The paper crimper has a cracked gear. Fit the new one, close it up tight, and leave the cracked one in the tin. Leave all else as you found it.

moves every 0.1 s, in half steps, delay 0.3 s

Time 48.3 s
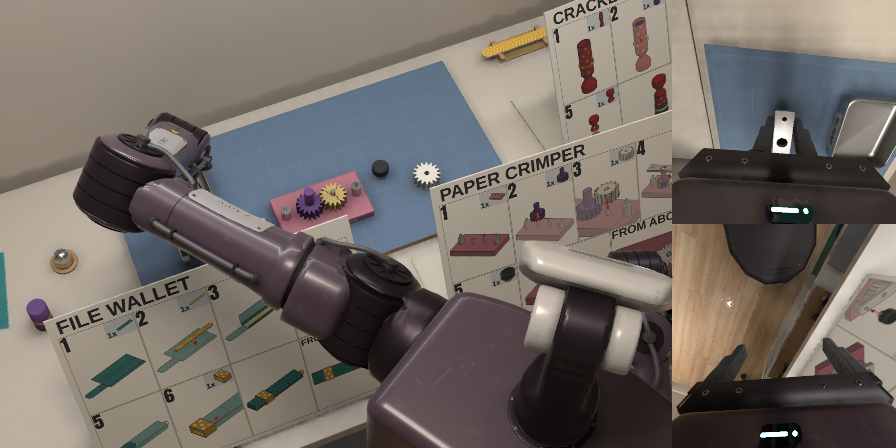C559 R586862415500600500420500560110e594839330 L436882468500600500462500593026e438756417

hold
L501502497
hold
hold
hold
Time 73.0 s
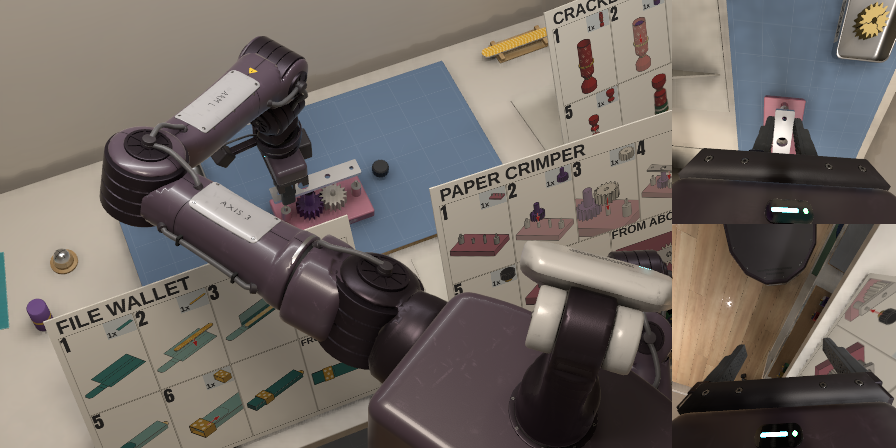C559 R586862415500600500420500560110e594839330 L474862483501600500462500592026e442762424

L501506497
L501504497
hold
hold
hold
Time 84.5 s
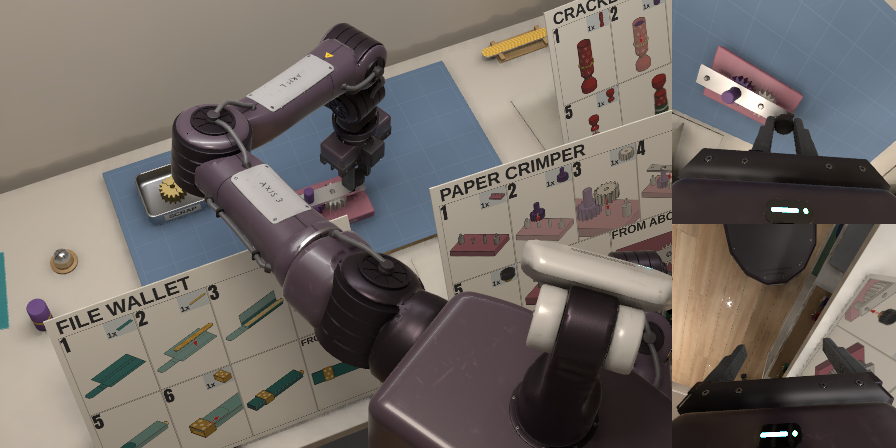C559 R586862415500600500420500560110e594838330 L500869494500600500581500559027e457774440

L499500498500606500500
L499500498500606500500
L499500498500606500500
L499500498500606500500
L499500498500606500500
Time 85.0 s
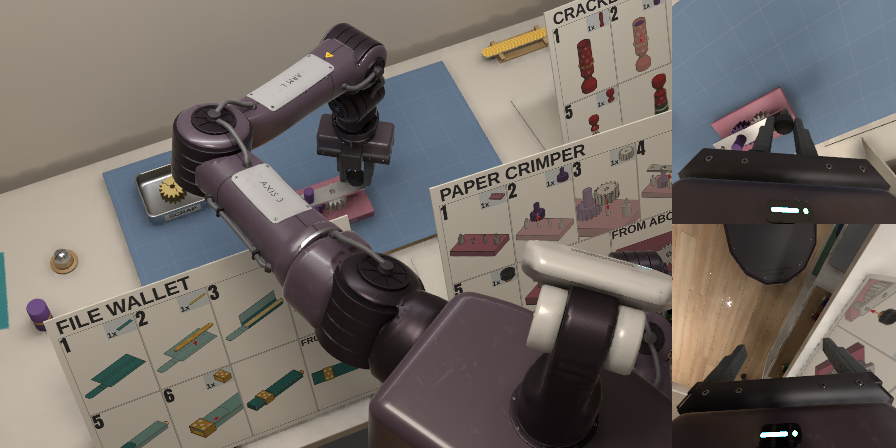C559 R586862415500600500420500560110e594838330 L500869494500600500588500453027e458774440

L499500498500606500500e504494505
L499500498500600500500e504492505
L501496497500572500500
L501494497500538500500
L501492497500516500500
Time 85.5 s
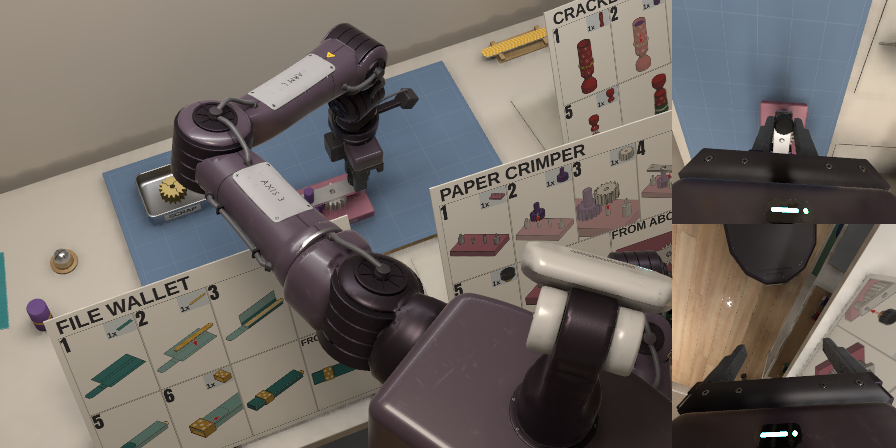C559 R586862415500600500420500560110e594840330 L500869494500600500513500401027e458772441

hold
hold
L501496497500490500515
L501498497500474500509
L501498496500440500500
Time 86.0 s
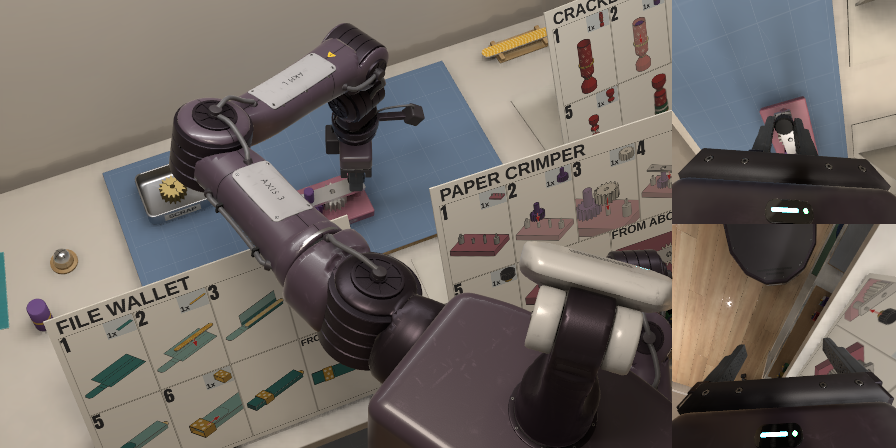C559 R586862415500600500420500560110e594840330 L500869494500600500501500400027e458772441

L501498496500408500500
L499498496500394500500
L499498496500392500500
L499498496500390500500
L501500497500390500500
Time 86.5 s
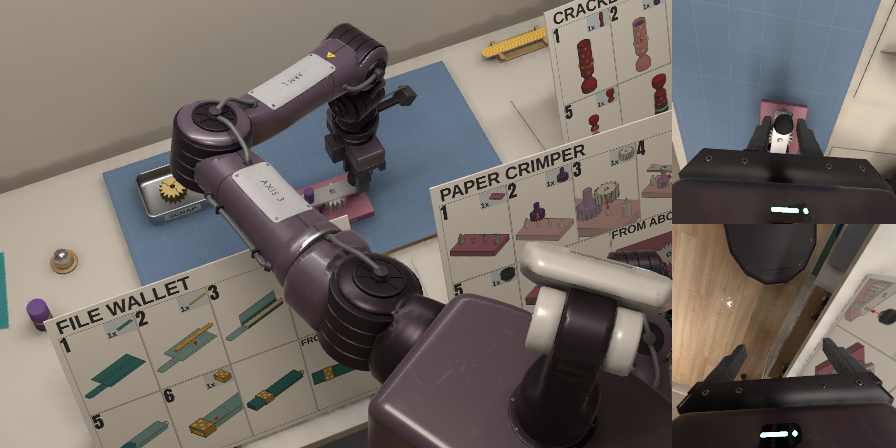C559 R586862415500600500420500560110e594840330 L500869494500600500569500427036e457773441

L501500497500392500500
L501498496500392500500
L499498498500390500500
L499498498500392500500
L501498497500392500500
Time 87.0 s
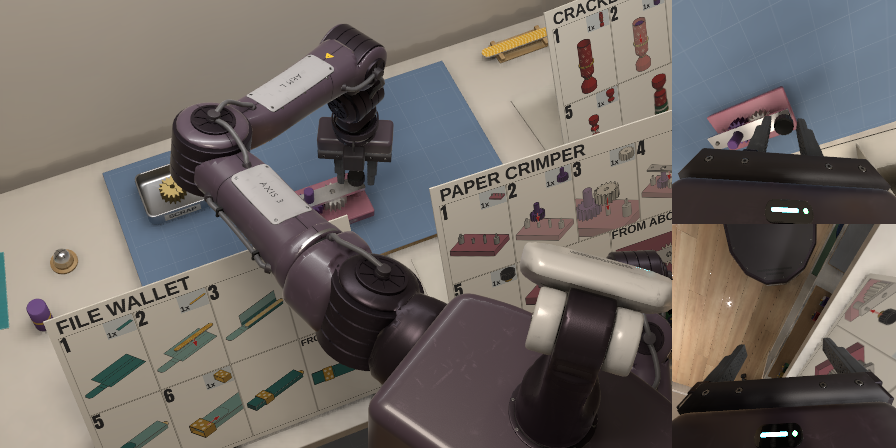C559 R586862415500600500420500560110e594840330 L500870494501600500597499523036e457774440

L501498497498390501500e508500506
L501498497498392501500
L501498497501392502500
L501498496501390502500
L501496497500390500500
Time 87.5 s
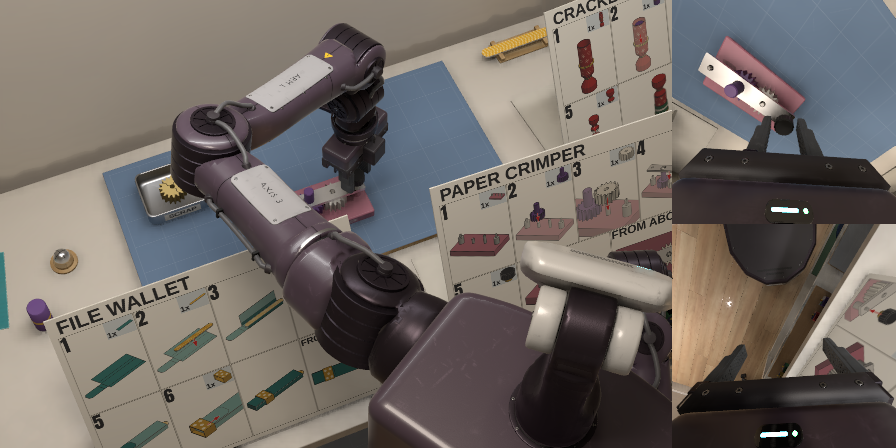C559 R586862415500600500420500560110e594839330 L500870495501600500529500596036e458774440

L499498498500392500500
L499498498500392500500
L499498498500392500500
L499496498500398500485
L501498496500428500500
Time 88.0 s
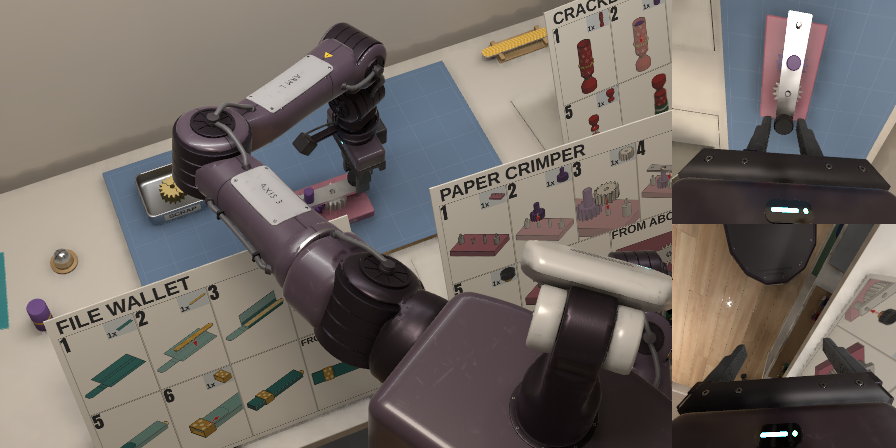C559 R586862415500600500420500560110e594839330 L500870494500600500432500573036e457775440

L501498497500470500500
L501498497500528500500
L501496497500576500500
L499496496500596500500e503492503
L499496496500602500500
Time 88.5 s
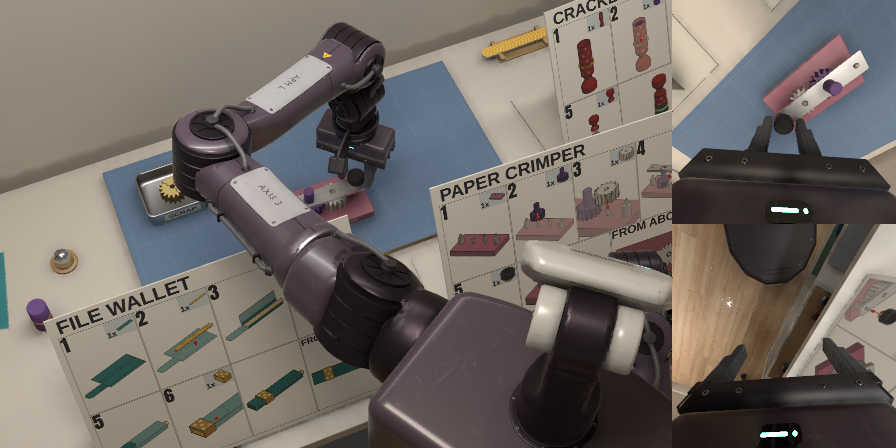C559 R586862415500600500420500560110e594839330 L501870494500600500412500547027e458776440

L499498496500602500500
L499498496502600499500
L499498498500600500500
L499498498500602500500
L499498498502602499500
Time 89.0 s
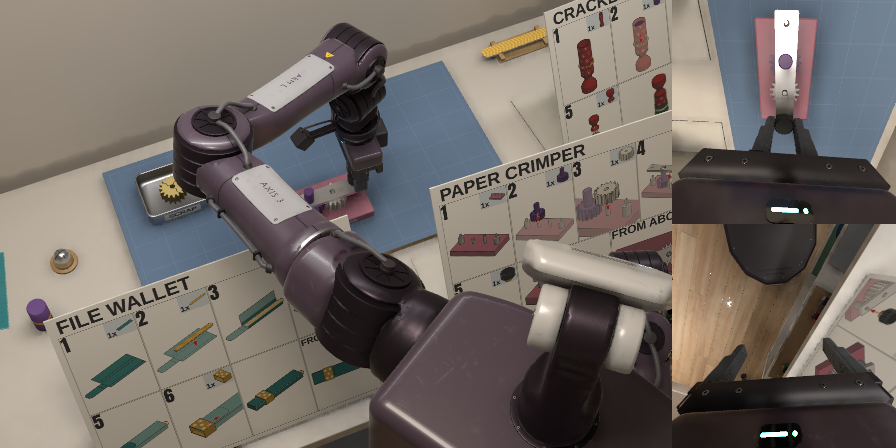C559 R586862415500600500420500560110e594839330 L501870494500600500487500599027e458775440

L499498498500600500500
L499498498500600500500
L499496498499602498500
L497496499499602498500
L497496499500600500500
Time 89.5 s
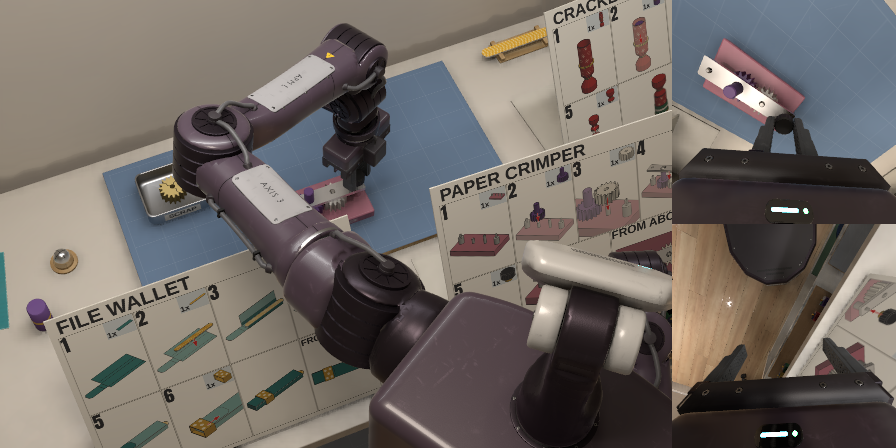C559 R586862415500600500420500560110e594839330 L501870494500600500574500567027e458774440

L497496499502600499500
L498496501501602497500
L500496500500600500500e504492505
L499496498499600498500
L500496500499602498500
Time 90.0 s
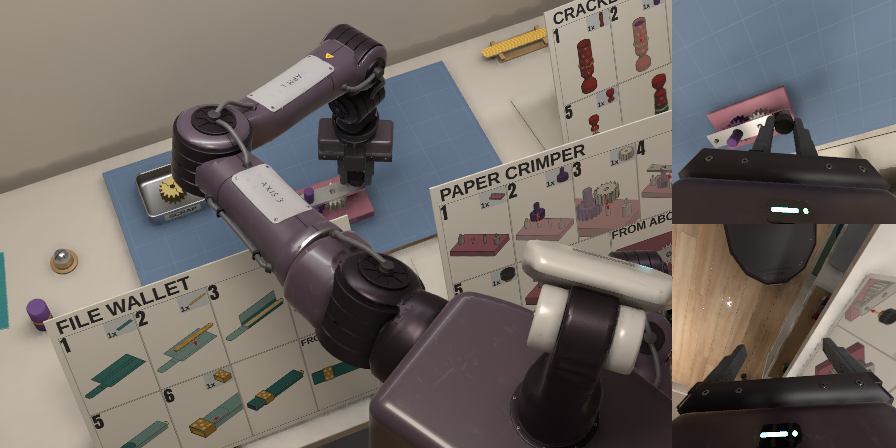C559 R586862415500600500420500560110e594839330 L500870494500600499597500476027e458774440

L499496498501602497500
L499496498501600497500
L500496500500594500514
L501498497500568500509
hold
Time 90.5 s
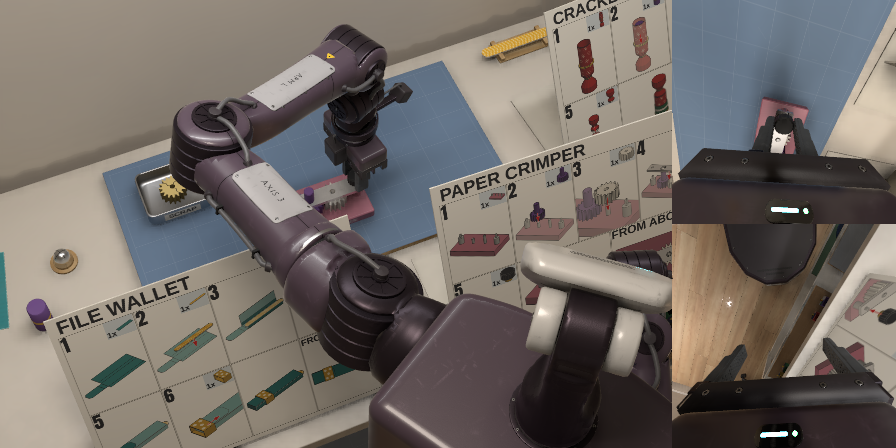C559 R586862415500600500420500560110e594840331 L500870494500600500535500406027e457773441

L501498497499468498500
L501498497500418500500
L501498496500396500500
L501498496500392500500
L499498496500390500500
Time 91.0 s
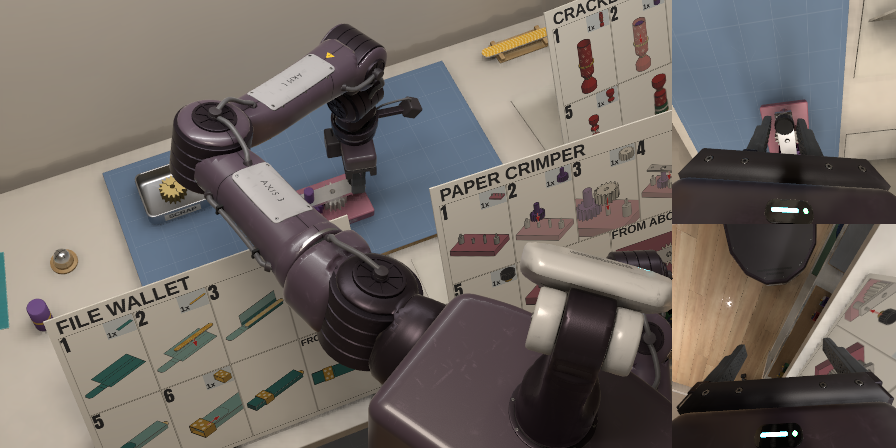C559 R586862415500600500420500560110e594840330 L500870495500600500535500406036e458773441

L501496497500390500500
L501498497500392500500
L501498497500392500500e506498504
L501498497500392500500
L501496497500392500500
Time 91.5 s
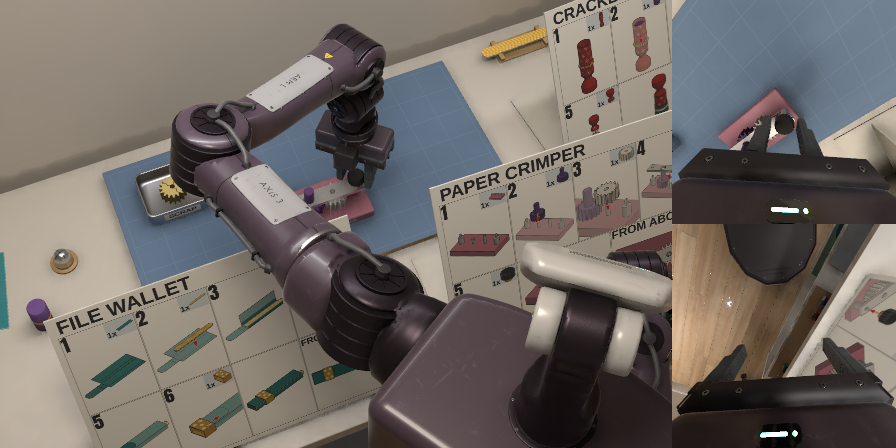C559 R586862415500600500420500560110e594840330 L500870494501600500600499494036e457774440

L501498496498392501500
L501496497500392500500
L501498497501392502500
L499498498498390501500
L501498497500390500500
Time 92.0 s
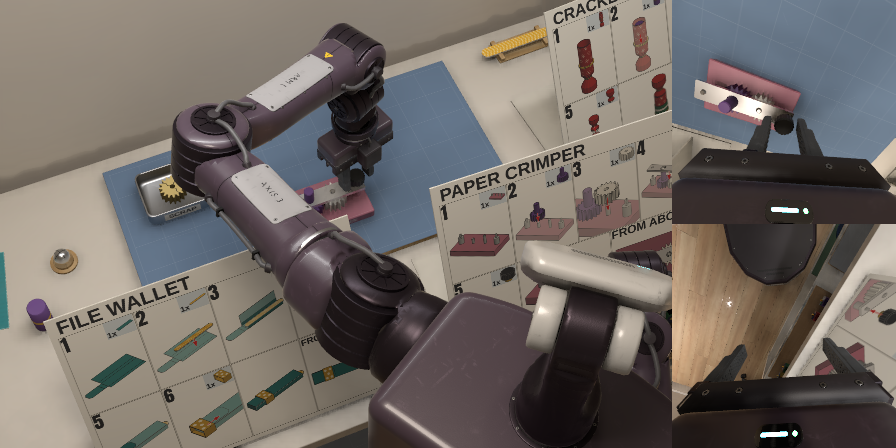C559 R586862415500600500420500560110e594839330 L500870495501600500556500583036e457774440

L501498497500392500500
L499498498500392500500
L499498498500392500500
L501498497500392500500e506500504
L499498498500392500500
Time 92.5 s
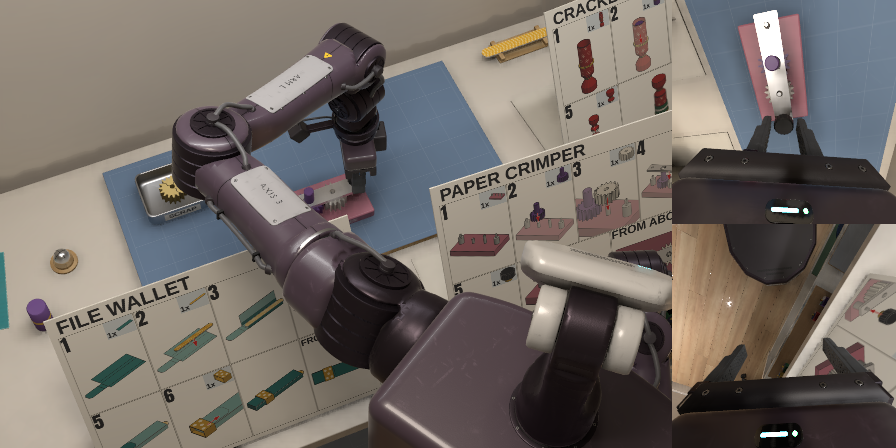C559 R586862415500600500420500560110e594839330 L500870495501600500466500594036e457775440

L499498498500392500500
L501498496500398500485
L501498496500428500500
L501496497500462500500
L499496498500484500500
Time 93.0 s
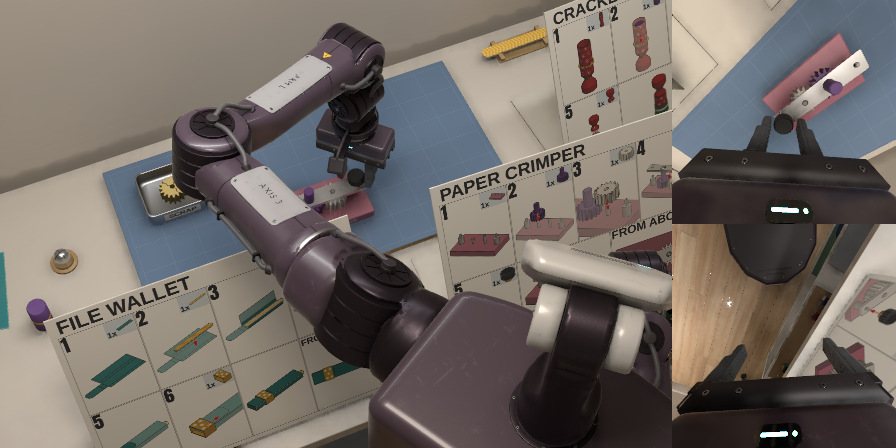C559 R586862415500600500420500560110e594839330 L501870495500600500401500513036e457776440

hold
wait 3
L501498497500500500500
L501498497500508500500
L501498497500546500500
L501498497500588500500
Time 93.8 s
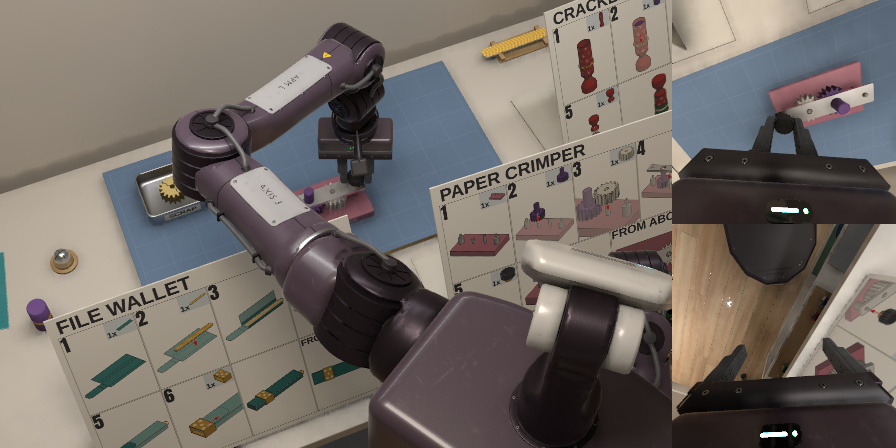C559 R586862415500600500420500560110e594839330 L500870495500600500400500502027e457776440

L501498497500606500500
L501500496500608500500
L501500496500608500500
L501498496500608500500
L501498496500610500500
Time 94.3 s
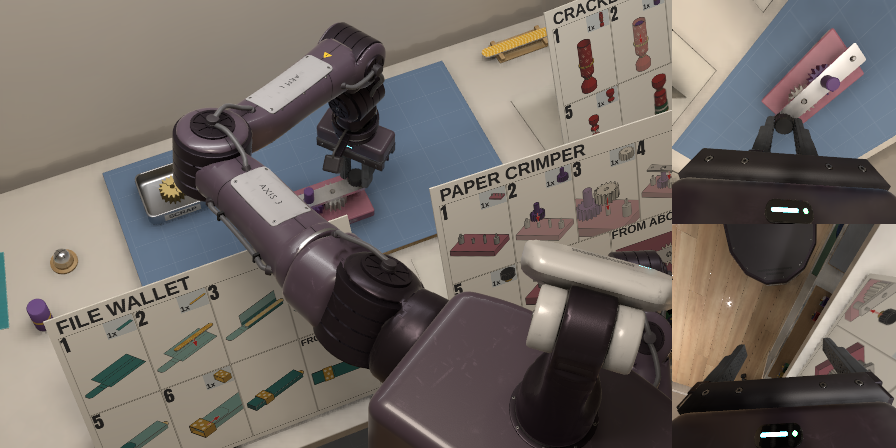C559 R586862415500600500420500560110e594839330 L501870495500600500429500571027e458776440

L499498496500610500500e503492503
L499498496500608500500
L501498496500608500500
L501498496500608500500
L501498496500608500500
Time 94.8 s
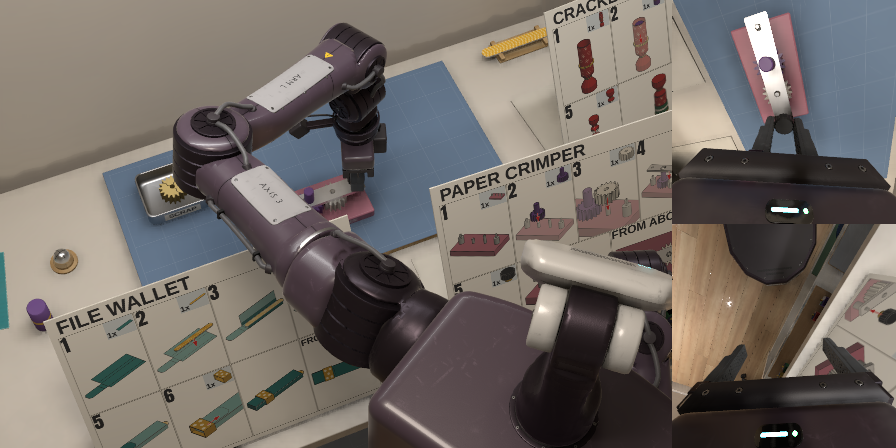C559 R586862415500600500420500560110e594838330 L501870494500600500525500597027e458774441

L499498496499610498500
L499498498499610498500
L499498498500608500500
L499498498499608498500
L499498498499608498500
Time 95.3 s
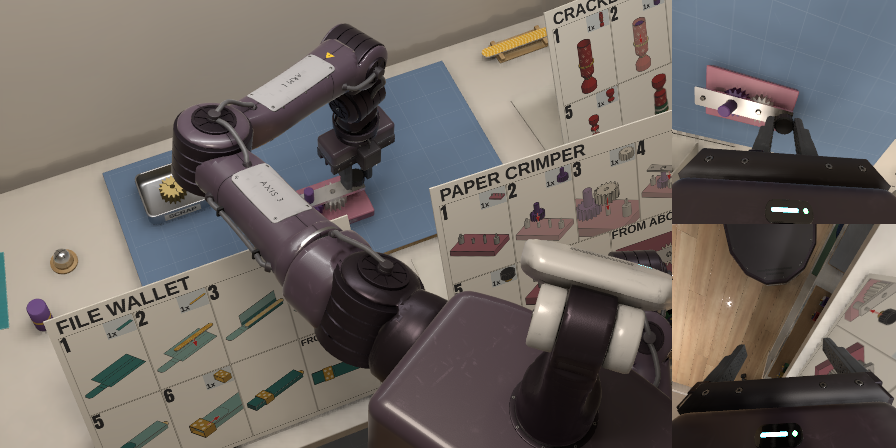C559 R586862415500600500420500560110e594838330 L500870494500600499596500526027e458774441

L499498498499608498500
L499498498499608498500
L501498497499610498500
L501498497499608498500
L501498497499602498514e504494505
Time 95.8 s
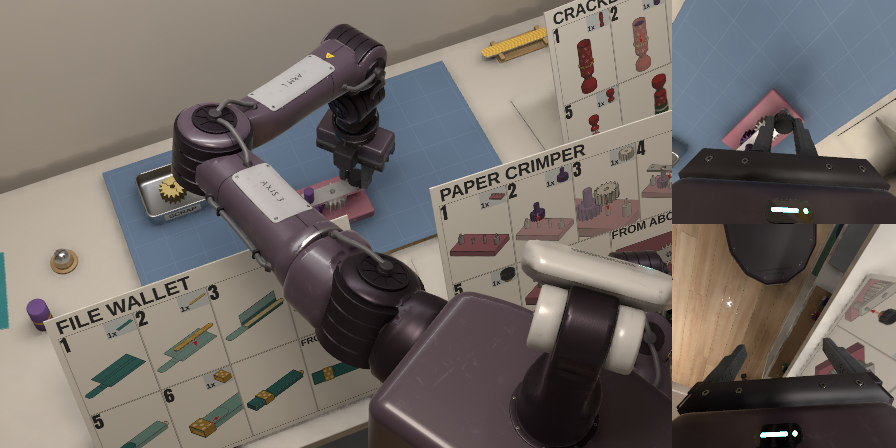C559 R586862415500600500420500560110e594838330 L500870494500600500572500430027e458774441

L501498497499572498509
L501498497499532498500
L501498497499470498500
L499498496500416500500
L499498496500394500500
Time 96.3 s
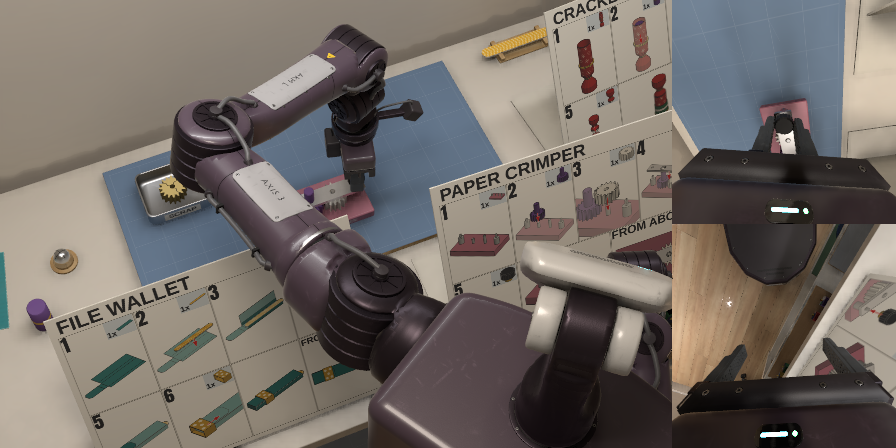C559 R586862415500600500420500560110e594839330 L500870494500600500505500400041e458772441

L501498496500392500500
L501498496500392500500
L501498496500392500500
L501498497500392500500
L501498497500390500500
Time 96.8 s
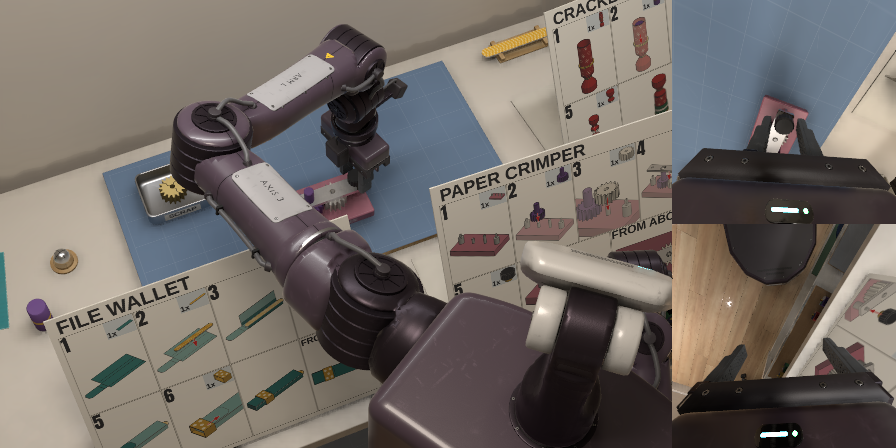C559 R586862415500600500420500560110e594839330 L500870494500600500583500445036e457773440

L501496497500390500500
L501498496500392500500e506498506
L501498497500392500500
L502496499500392500500
L499498498498392501500
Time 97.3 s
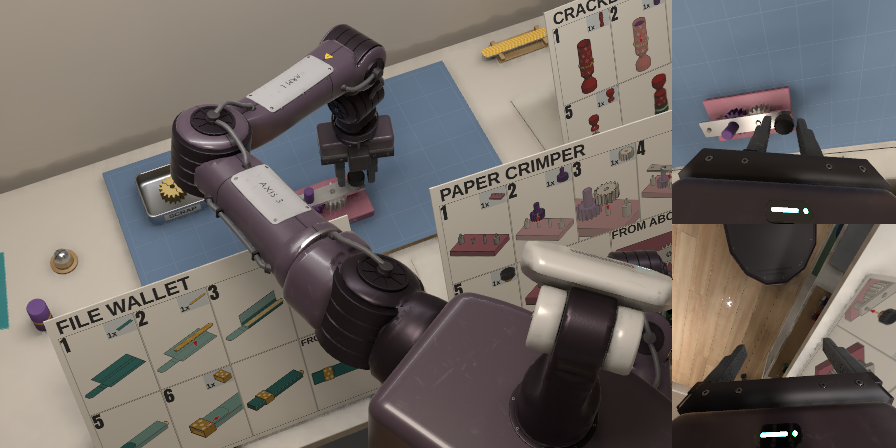C559 R586862415500600500420500560110e594839330 L500870494501600500590500544036e457774440

L499498498500392500500
L501498496500392500500
L501498496500390500500
L501498497498392501500
L501498497498392501500
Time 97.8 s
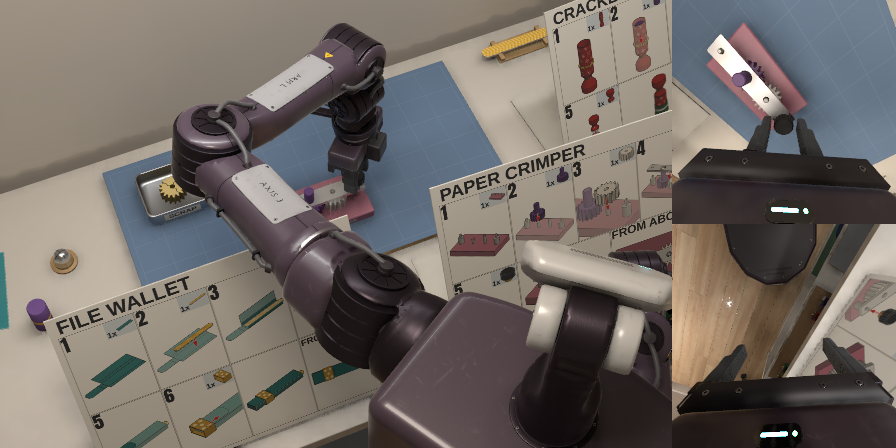C559 R586862415500600500420500560110e594839330 L500870494501600500507500600036e457774440

L499498498500390500500
L499498498501392502500
L499496498500392500500
L501496497500396500485
L501498496500428500500e504498505
